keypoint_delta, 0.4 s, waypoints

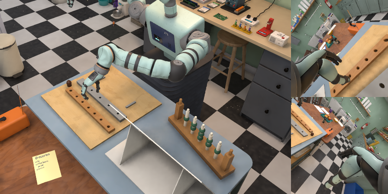R -334 701 1465, 0 100 0, -75 0 -66, 81, tips 13 -10 103, 18 89 104, 3 90 105. L -209 873 938, 1 100 0, 75 0 66, 47, tips 13 -9 104, 18 -69 106, 3 -70 106. Base. Camera 993, 2 69 73, 100 -4 0

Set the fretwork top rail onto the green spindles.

R500500500 L475541505494500499502500504t500500500i500500500 B500500500
